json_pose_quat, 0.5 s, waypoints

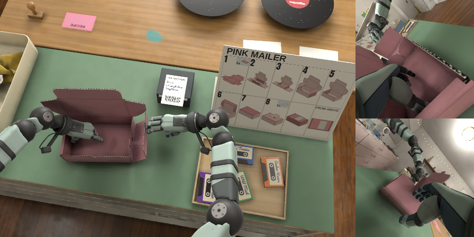R 591 -205 97, 2 53 -85, 3 85 53, 56, tips 13 5 104, 17 74 105, 3 75 105, -10 75 102. L 591 40 13, 1 -2 -100, -2 100 -2, 54, tips 17 8 102, 13 -80 106, 5 -37 62, -8 -33 56. Base. Camera 224 -263 1100, 38 0 -92, 1 -100 1
{"right": {"position": [0.591, -0.205, 0.097], "rotation": [0.004, 0.017, 0.961, 0.276], "gripper": 0.056, "thumb": [0.013, 0.005, 0.104], "index": [0.017, 0.074, 0.105], "middle": [0.003, 0.075, 0.105], "ring": [-0.010, 0.075, 0.102]}, "left": {"position": [0.591, 0.040, 0.013], "rotation": [0.006, -0.009, 1.000, -0.011], "gripper": 0.054, "thumb": [0.017, 0.008, 0.102], "index": [0.013, -0.080, 0.106], "middle": [0.005, -0.037, 0.062], "ring": [-0.008, -0.033, 0.056]}, "base": [0.000, 0.000, 0.000]}

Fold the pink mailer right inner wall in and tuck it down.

{"right": {"position": [0.592, -0.206, 0.096], "gripper": 0.057, "index": [0.017, 0.075, 0.105], "middle": [0.003, 0.074, 0.105]}, "left": {"position": [0.590, 0.042, -0.002], "rotation": [0.000, -0.009, 1.000, -0.001], "gripper": 0.039, "thumb": [0.014, 0.006, 0.102], "index": [0.014, -0.074, 0.107], "middle": [0.005, -0.037, 0.063]}}
